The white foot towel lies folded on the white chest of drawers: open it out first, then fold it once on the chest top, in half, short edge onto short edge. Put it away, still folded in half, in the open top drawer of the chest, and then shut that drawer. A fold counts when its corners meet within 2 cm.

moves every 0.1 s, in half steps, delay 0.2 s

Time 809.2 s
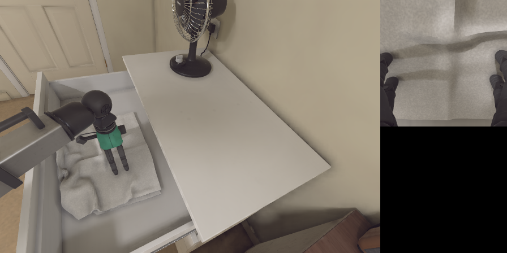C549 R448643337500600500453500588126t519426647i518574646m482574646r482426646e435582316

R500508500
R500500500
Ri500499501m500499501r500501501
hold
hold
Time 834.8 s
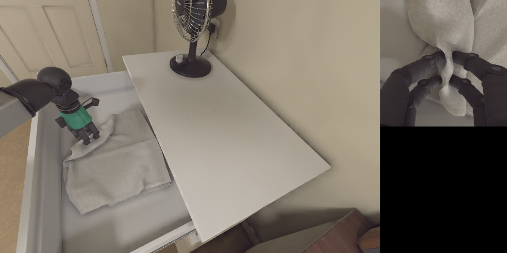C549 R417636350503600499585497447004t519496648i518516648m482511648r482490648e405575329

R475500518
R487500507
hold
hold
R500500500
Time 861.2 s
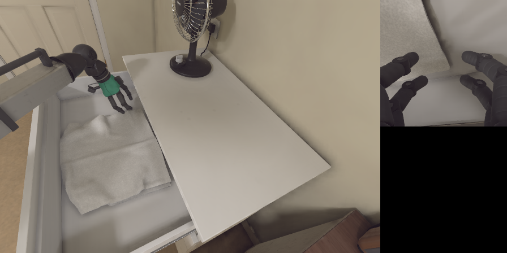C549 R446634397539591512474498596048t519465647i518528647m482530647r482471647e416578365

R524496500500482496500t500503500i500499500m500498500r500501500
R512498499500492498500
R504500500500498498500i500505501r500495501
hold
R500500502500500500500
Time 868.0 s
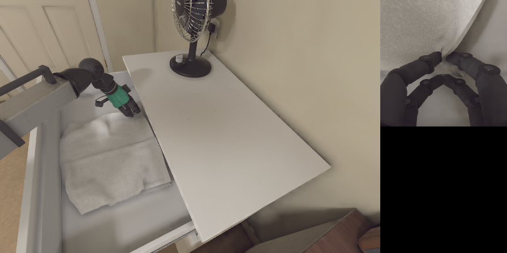C549 R454637389539590519456500590001t518492648i518509648m482504648r482493647e421581353

R500504500
R500514500e500514500
R500522500e500522500
R500518500e498518500
hold
hold
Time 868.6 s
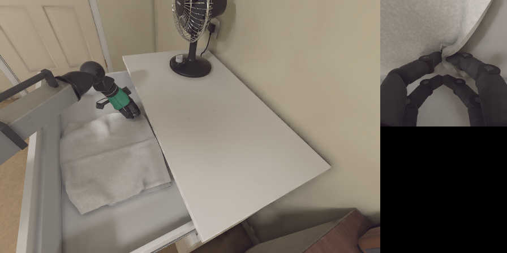C549 R454640389539590519456500590001t518492648i518509648m482504648r482493647e421585353

R500500500
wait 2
Rt500511495i500483492m500485492r500514493
Rt500501497i500494495m500497496r500503496
Rt500488499i500510498m500515499r500487499
Rt500482499i500517498m500523499r500481499
Rt500482500i500519500r500482501
Rt500491500i500512500
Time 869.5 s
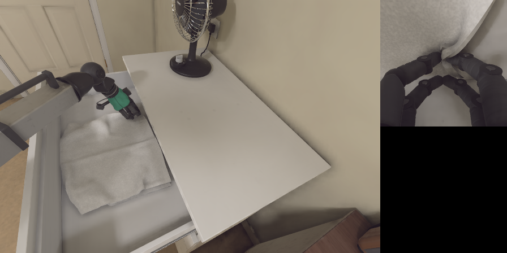C549 R454640389539590519456500590011t518486647i518513646m482510646r482488646e421585353

Ri500504500
hold
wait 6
R500498500
R500486500e498488500
R500474500e498474500
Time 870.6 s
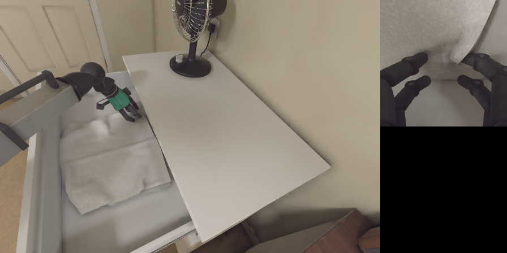C549 R454640389539590519456500590039t518473647i518527646m482527646r482473647e421585353

R500468500e500468500
R500476500e500476500
hold
hold
hold
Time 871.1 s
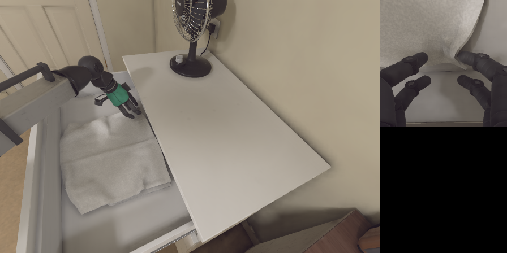C549 R454634389539590519456500590039t518473647i518527646m482527646r482473647e421579353

hold
hold
R489500513500506500500t500496500i500504500m500504500r500495500
R478500526502512500500t500488500i500513500m500513500r500487500
R469500534502520500500t500480500i500520500m500520500r500479500
R463500533502528500500t500475500i500525500m500525500r500475500
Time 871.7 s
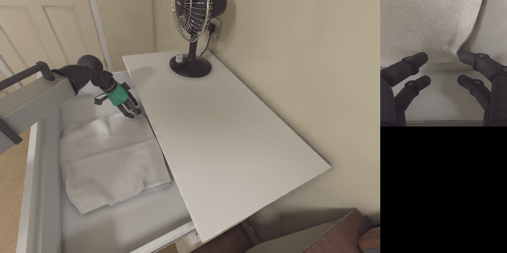C549 R452634391540590518459500591043t518470647i518529646m482529646r482471647e418579357

R462502529502532502500t500481500i500520500m500520500r500480500
R466502521502534504500
R471502514502532504500
R477502508500530502500
R482502503500524502500
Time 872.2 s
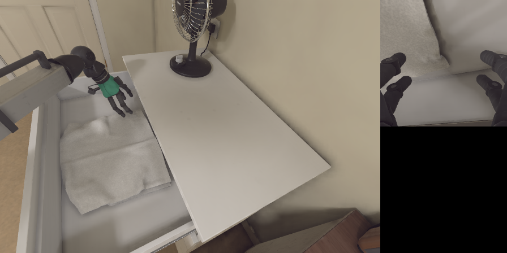C549 R443635398542590508486497599098t518443647i518557647m482557647r482443647e410579369

R488502501500516502500
R496502498500508502500
hold
R500500500
hold
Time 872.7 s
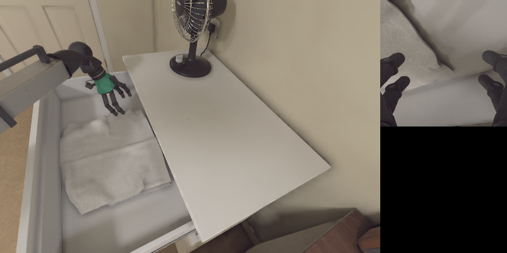C549 R439635398541591501503497600100t518442647i518558647m482558647r482442647e408579373

R500500498
R495502488498492502500
R490504473498484506500
R485506459499476508500
R482508448499468510500
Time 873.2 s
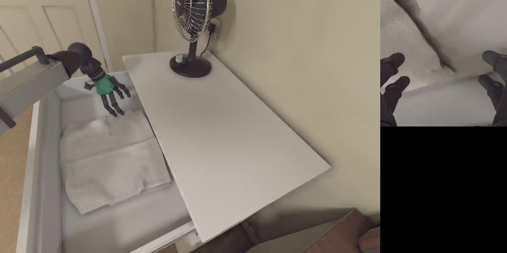C549 R438636395539592503497499600100t518442647i518558647m482558647r482442647e408579369

R478508444499464510500
R478506448499466508500
R483504459500474506500
R490504471500482504500
R495502486
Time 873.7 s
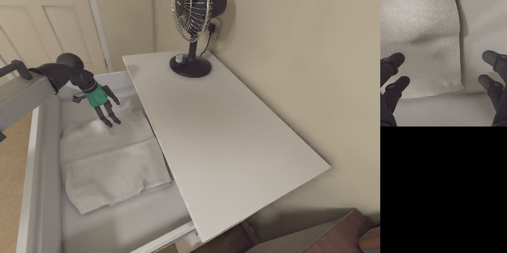C549 R432637382529595512468498595100t518442647i518558647m482558647r482442647e407579350

R498500498500498502500
hold
hold
R500500500
R500494500e500494500
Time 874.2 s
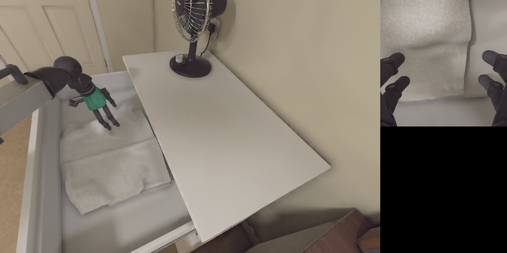C549 R432638380527595514464497593100t518442647i518558647m482558647r482442647e408579348

R500480500e500480500
R500466500e500466500
R500454500e498460498
R500446500e494456498
R500444500e494456496
R500444500e496458498
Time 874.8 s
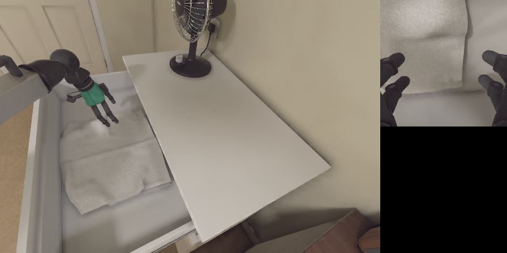C549 R432630380528595514464497593100t518442647i518558647m482558647r482442647e407570348

R500448500e498458498
R500446500e500458500
R502446500e498458498
R500444500e498458498
R500446500e498458498
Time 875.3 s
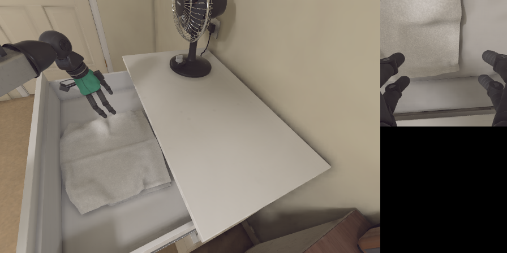C549 R432617380529595514464497593100t518442647i518558647m482558647r482442647e407557347

R500448500e500458500
R500452500e502458500
R500460500e504460502
R500476500e502476500
hold
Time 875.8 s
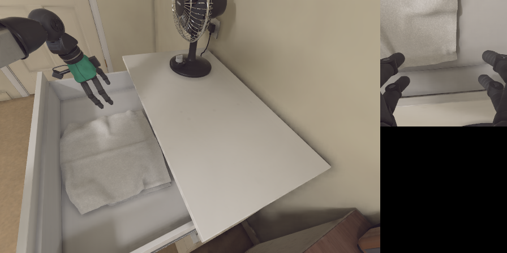C549 R432605380528595514464497593100t518442647i518558647m482558647r482442647e407545348

R500502500
hold
hold
R509496509502498494500t500504500i500497500m500497500r500502500
R521490520505496486500t500513500i500488500m500489500r500510500
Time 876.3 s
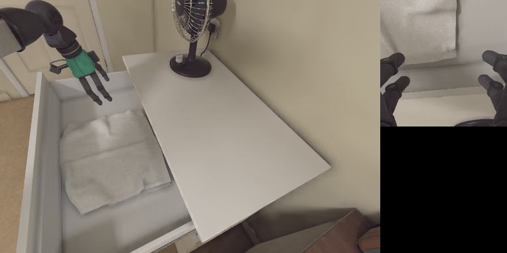C549 R432603380528595513464497593100t518442647i518558647m482558647r482442647e408544348

R530484530506494480500i500488500m500488500r500511500
R537480537508494477500i500488500m500489500r500511500
R541476539510494475500t500503500i500488500m500488500r500511500
R539472537508494475500t500503500i500488500m500488500r500511500
R530476528506496478500t500505500i500488500m500488500r500511500
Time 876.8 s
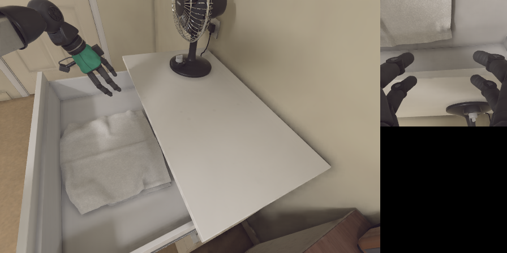C549 R441598389544587521459498591072t518455647i518542647m482543647r482456647e407544352

R521484520505496484500t500507500i500488500m500488500r500512500
R509490509t500511500i500495500m500495500r500511500
R502496502t500512500i500495500m500495500r500506500
Rt500505500i500498500
Rt500507498i500485497m500485497r500513497
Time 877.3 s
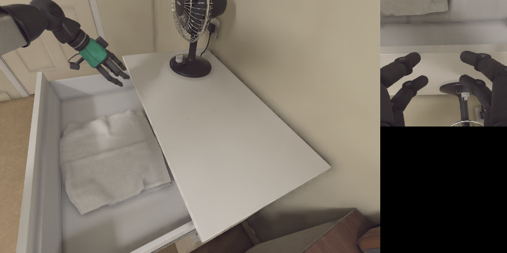C549 R446594393553581526456500590046t518467647i518529647m482530647r482472647e407544354

Rt500504500i500498500m500498500r500502500
R500506500t500511497i500488496m500488496r500513496e500506500
R500518500t500501501i500505501m500505501r500496501e500518500
R500530500e500530500
R500540500e502538502
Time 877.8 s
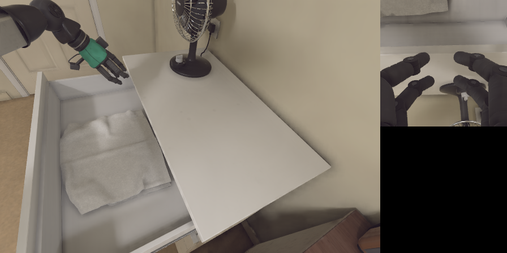C549 R446596393553581526456500590025t518478645i518519644m482519645r482481645e407546354

R500550500t500499500e504542502
R500556500e506544504
R500554500e504542504
R500552500e504542502
R500550500e502542502
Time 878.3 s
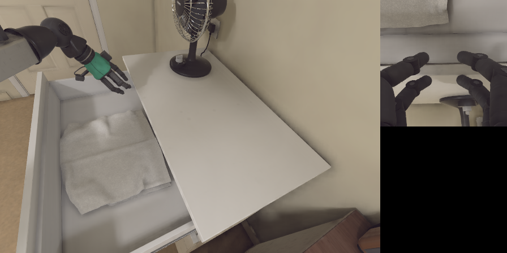C549 R446608393551582525456500590035t518474647i518525646m482526647r482475647e407558354

R500552500e502542502
R500552500e502542502
R500552500e502542502
R500550500e500542500
R500552500e500542502
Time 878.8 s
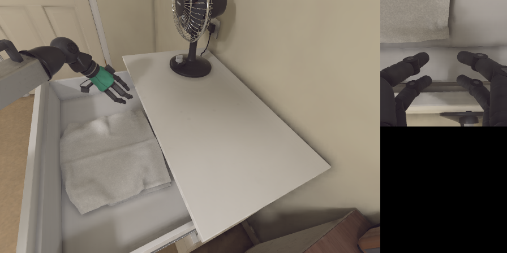C549 R446621393551582525456500590035t518474647i518525646m482526647r482475647e407570354

R500552500e502542502
R500550500e500542502
R500548500e500542500
R500542500e496542498
R500530500e494534498
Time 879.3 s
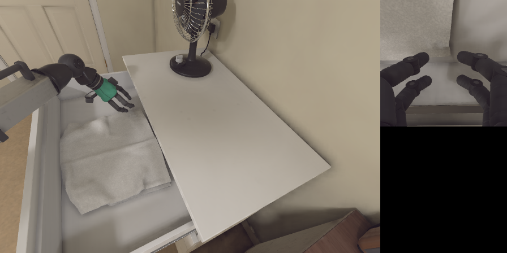C549 R446633393552582525456500590035t518474647i518525646m482526647r482475647e407583354

Re498516500
hold
hold
R500500500
hold
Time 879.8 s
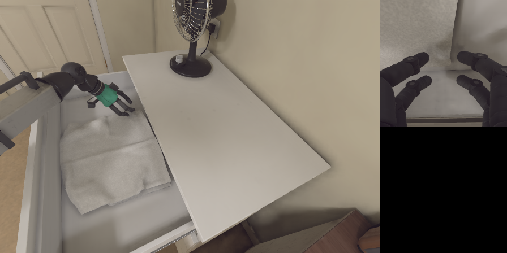C549 R446637393553581526456500590035t518474647i518525646m482526647r482475647e407587354

hold
R513500507
R531500514
R541502519
R542500521
R529500514
R512500505
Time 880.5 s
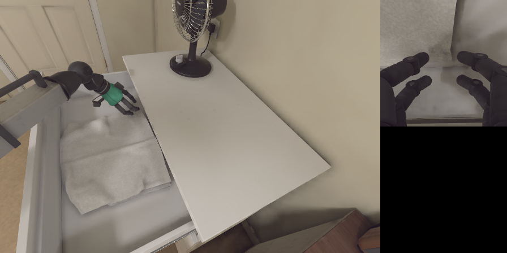C549 R453637397553581526456500590035t518474647i518525646m482526647r482475647e414587358

hold
hold
R500502500
R500510500e500512500
R500520500e500520500
R500522500e500522500
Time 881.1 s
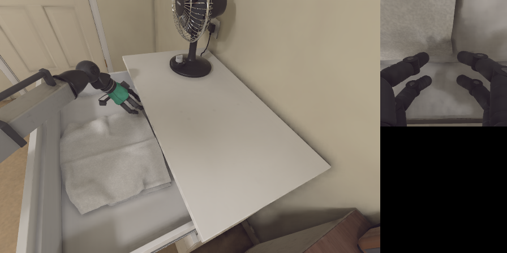C549 R456637398553581526456500590035t518474647i518525646m482526647r482475647e415588358

hold
hold
hold
Rt500505500i500495500m500495500r500505500
hold
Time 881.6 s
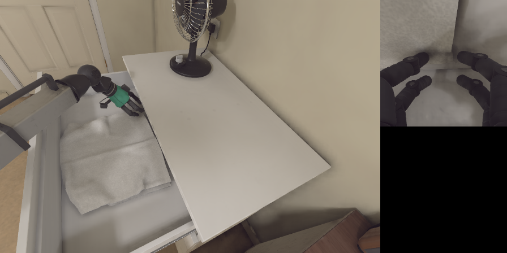C549 R456641398553581526456500590035t518474647i518525646m482526647r482475647e415591359

Rt500505500m500495500r500505500
Rt500505500i500495500m500495500r500505500
Rt500505500i500495500m500495500r500505500
Rt500505500m500495500r500505500
Rt500505500i500495500m500495500r500506500
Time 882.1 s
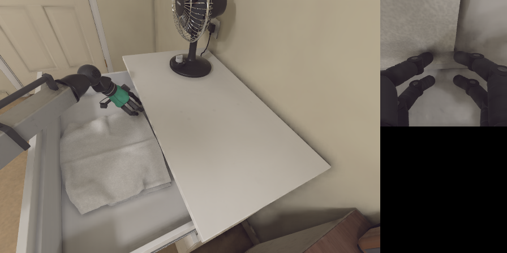C549 R456641398553581526456500590022t518481647i518519646m482519647r482481647e415591358

Rt500505500i500495500m500495500r500505500
Rt500505500i500495500m500495500r500506500
Rt500505500i500495500m500495500r500506500
Rt500505500i500495500m500495500r500506500
Rt500505500i500495500m500495500r500506500
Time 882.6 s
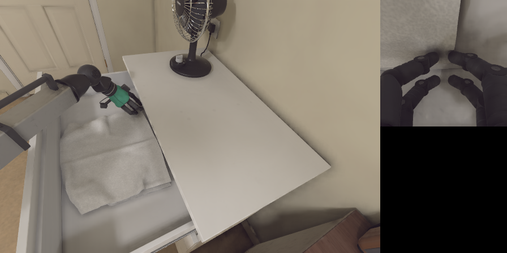C549 R456641398553581526456500590008t518489647i518512647m482512647r482489647e415591358

Rt500505500i500495500m500495500r500506500
Rt500506500i500495500m500495500r500506500
Rt500506500i500494500m500494500r500506499
Ri500493499m500493499
Rt500504498i500495498m500494497r500507497
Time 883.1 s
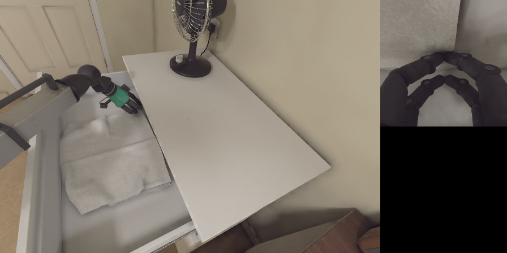C549 R455641398553581526456500590000t518496647i518507648m482508648r482495648e415591359

Rt500508496i500489495m500488495r500513495
Rt500512494i500484492m500484492r500517492
Rt500513494i500482491m500482491r500519490
hold
Rr500518491
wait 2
R500496500
R500486500e500486500
R500476500e500476500
R500476500e500476500
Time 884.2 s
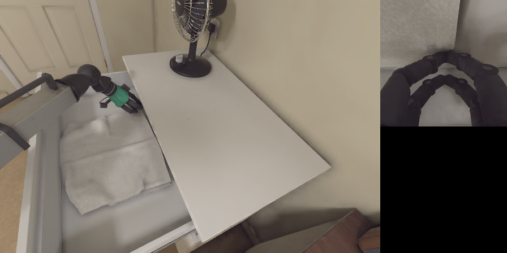C549 R455639398553581526456500590000t518497648i518507648m482507648r482496648e415589358

hold
R500498500
Rt500499499i500497499m500497499r500500499
hold
hold
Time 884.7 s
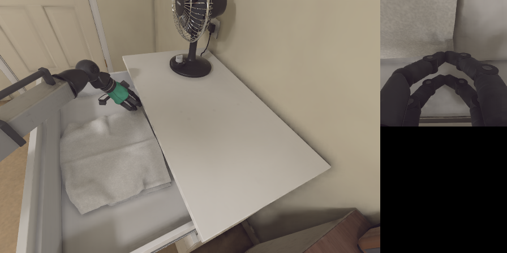C549 R455636398553581526456500590000t518496648i518508648m482507648r482495648e415586359

Rt500502499i500495498m500496498r500503498
Rt500505498i500492497m500493497r500507497
Ri500492496m500492496r500508496
Ri500492496
hold
Rt500506497i500491496m500491496r500509496
Ri500490496
Rt500507497m500490496r500510496
Ri500489495m500489495r500511495
Rm500490495
Rm500490496r500510495
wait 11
R492498495
R485498491t500502498i500495497m500495497r500505497
R483500491t500490500i500507499m500508499r500492499
R485502493t500483499i500518499m500518499r500482499
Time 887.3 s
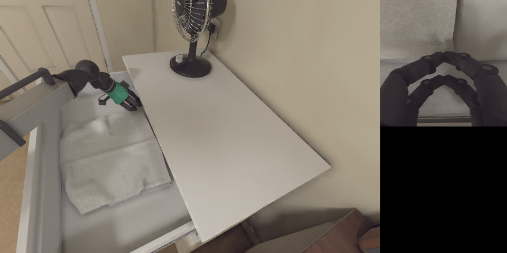C549 R454636397553581526456500590000t518495647i518506648m482506647r482494647e414586357

R490500495t500482500i500519500m500519500r500481500
hold
hold
hold
R500502500
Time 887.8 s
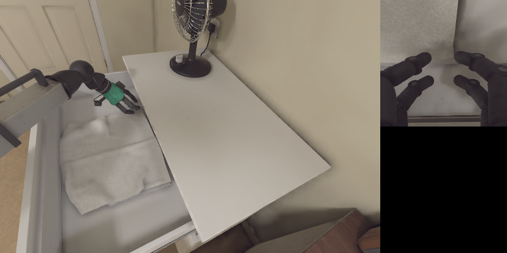C549 R452636396553581526456500590033t518475647i518525647m482524647r482475647e412586356

R500510500e500510500
R500520500e500522500
R500526500e500526500
R500520500e500520500
hold
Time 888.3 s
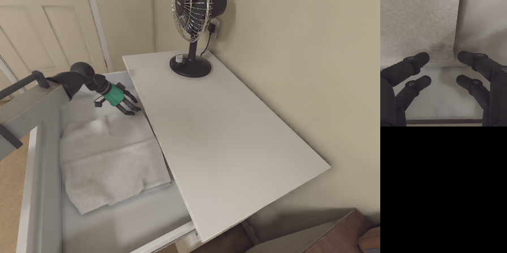C549 R452639396553581526456500590035t518475647i518526647m482526647r482474647e412590356

hold
Rt501499500
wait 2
Rt500505500i500495500m500495500r500505500
hold
Rt500505500i500495500m500495500r500505500
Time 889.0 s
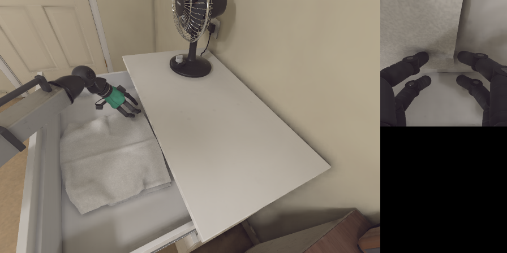C549 R452641396553581526456500590034t519475647i518525647m482525647r482475647e412591356

Rt500505500i500495500m500495500r500505500
Rt500505500i500495500m500495500r500505500
Rt500505500i500495500m500495500r500505500
Rt500505500i500494500m500495500r500505500
Rt500505500i500494500m500495500r500505500
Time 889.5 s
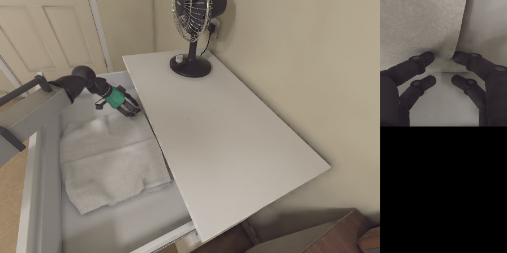C549 R452641396553581526456500590019t519483647i518517647m482517647r482483647e412591356

Rt500506500i500494500m500495500r500505500
Rt500506500i500494500m500495500r500505500
Rt500506499i500493499m500495500r500505500
Rt500507499i500492499m500495500r500505500
Rt500502499i500495498m500495500r500506500
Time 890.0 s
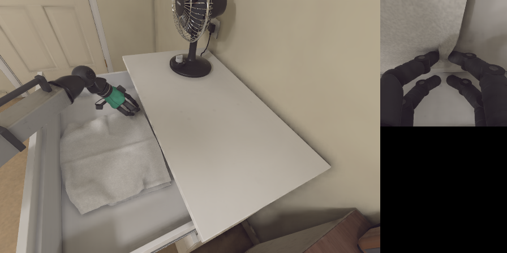C549 R452641396553581526456500590009t519488648i518513648m482510647r482490647e412591356

Ri500496498m500495500r500506500
Rm500494499r500506499
Rm500493499r500507499
Rt500505498i500492497m500493497r500507497
Rt500509497i500487495m500488494r500512494
Rt500511495i500483492m500484491r500516491
hold
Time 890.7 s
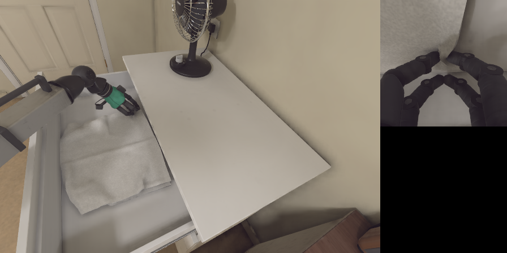C549 R452641396553581526456500590003t519491646i518510647m482505647r482495647e412591356

hold
Ri500484493
R500494500
R500482500e500482500
R500470500e500470500
R500466500e500468500
R500476500e500476500
hold
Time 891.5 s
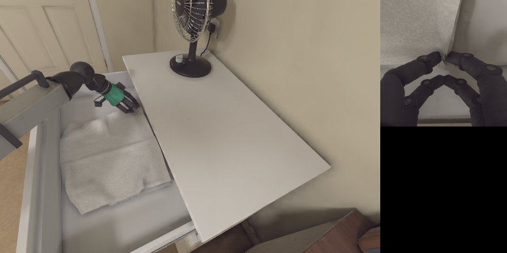C549 R452635396553581526456500590003t519491646i518510647m482505647r482495647e412585356

hold
R507500488
R512500477
R512500471
R512500473
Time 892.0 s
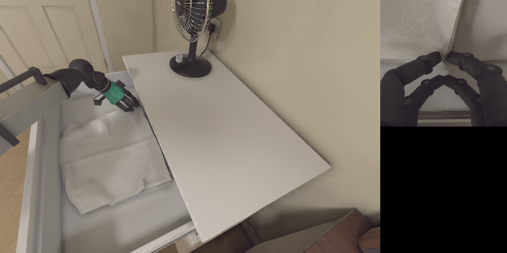C549 R453634393553581526456500590003t519491646i518510647m482505647r482495647e413584354

R509500483
hold
hold
R495500508
R491500515
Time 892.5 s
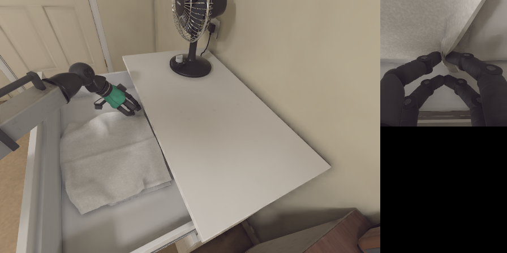C549 R455634390553581526456500590003t519491646i518510647m482505647r482495647e414584350

R491500517
R493500515
R495500510
hold
hold
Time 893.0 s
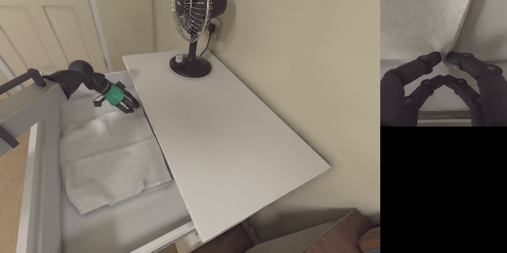C549 R453634394553581526456500590003t519491646i518510647m482505647r482495647e413584354

hold
R500508500e500510500
R500522500e500522500
R500530500e500530500
R500526500e500526500
hold
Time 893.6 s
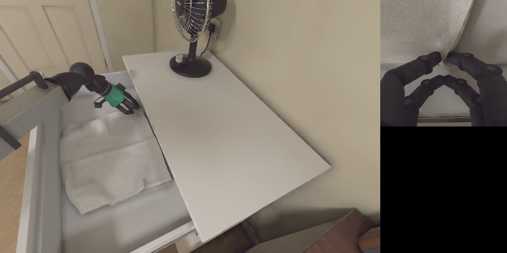C549 R453638393553581526456500590003t519491646i518510647m482505647r482495647e413588354

hold
hold
Rt500506497i500488494m500489494r500511494
Rt500496500i500500498m500503498r500497498
Rt500485500i500513499m500517499r500483499
Rt500483501i500517500m500521500r500479500
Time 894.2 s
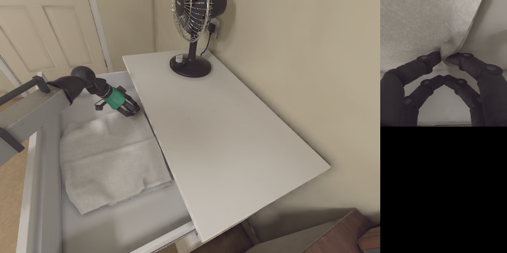C549 R453640393553581526456500590004t519490646i518510647m482506646r482494647e413590354

Rt500486500i500516500
Rt500494500i500508500
Ri500503500
hold
hold
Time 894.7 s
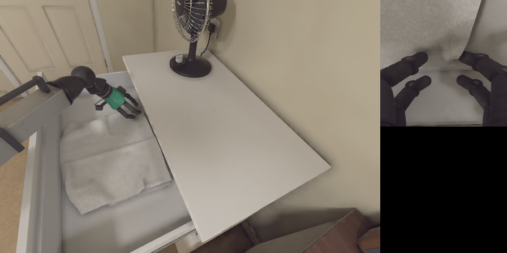C549 R453640393553581526456500590039t519472647i518527646m482527646r482473647e413590354

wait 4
R500498500
R500488500e500490500
R500474500e500474500
R500464500e500464500
R500466500e500466500
R500480500e500480500
